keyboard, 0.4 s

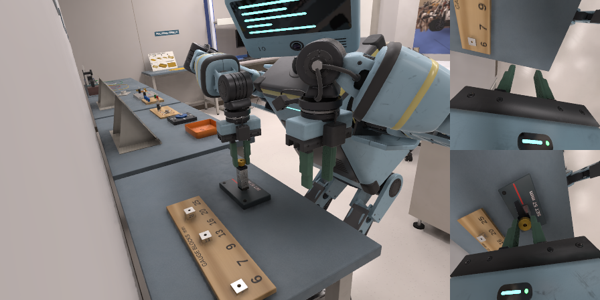R 13 333 721, 0 100 1, 96 0 28, 24. L 148 264 468, -1 100 0, 89 1 46, 40. Base. Camera 439, -4 38 92, 100 10 0

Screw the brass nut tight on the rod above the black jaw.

R> e51 x23
